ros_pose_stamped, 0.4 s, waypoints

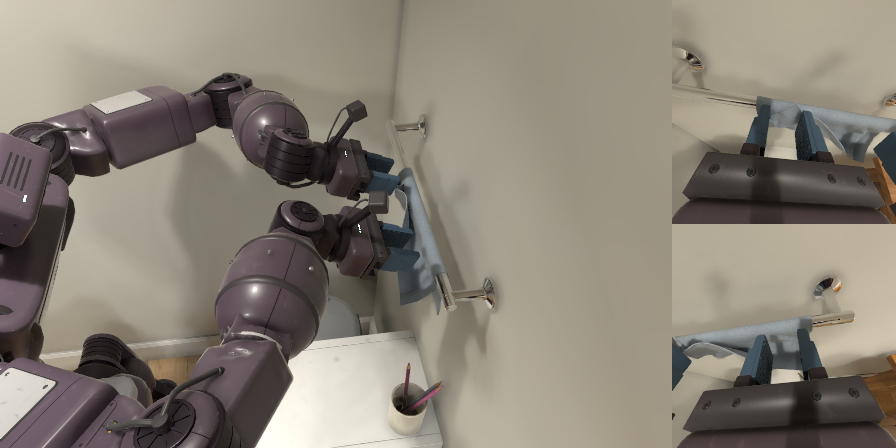R 781 -75 530, 92 1 -38, 1 -100 -1, 33. L 785 84 536, 93 1 -37, 1 -100 0, 33. Camera 601 -604 1173, 10 68 -73, 99 -14 1
right_pose: {position: {x: 0.7806, y: -0.0747, z: 0.5299}, orientation: {x: -0.831, y: -0.002, z: -0.556, w: 0.005}}
right_gripper: {position: 0.0335}
left_pose: {position: {x: 0.7852, y: 0.0837, z: 0.5358}, orientation: {x: -0.828, y: -0.004, z: -0.561, w: 0.006}}
left_gripper: {position: 0.0333}

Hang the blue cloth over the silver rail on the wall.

right_pose: {position: {x: 0.7733, y: -0.0757, z: 0.5299}, orientation: {x: -0.829, y: -0.003, z: -0.559, w: 0.005}}
right_gripper: {position: 0.0373}
left_pose: {position: {x: 0.7770, y: 0.0829, z: 0.5358}, orientation: {x: -0.827, y: -0.005, z: -0.562, w: 0.006}}
left_gripper: {position: 0.0373}
